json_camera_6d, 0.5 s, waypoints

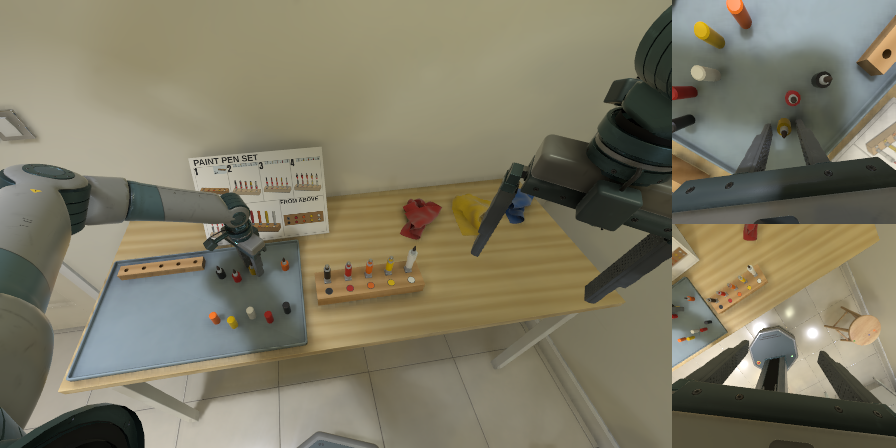R 260 56 386, 0 67 74, 86 38 -34, 128. L -260 138 929, 0 67 74, -81 -44 40, 44. Base. Camera 814, 0 -67 -75
{"right": {"position": [0.260, 0.056, 0.386], "rotation": [0.513, -0.638, 0.574, 0.858, 0.380, -0.344], "gripper": 0.128}, "left": {"position": [-0.260, 0.138, 0.929], "rotation": [-0.593, 0.599, -0.539, -0.806, -0.439, 0.398], "gripper": 0.044}, "base": [0.000, 0.000, 0.000]}

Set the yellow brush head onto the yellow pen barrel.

{"right": {"position": [0.259, 0.056, 0.386], "rotation": [0.513, -0.638, 0.574, 0.858, 0.380, -0.344], "gripper": 0.128}, "left": {"position": [-0.261, 0.144, 0.930], "rotation": [-0.593, 0.600, -0.538, -0.806, -0.440, 0.397], "gripper": 0.004}, "base": [0.000, 0.000, 0.000]}
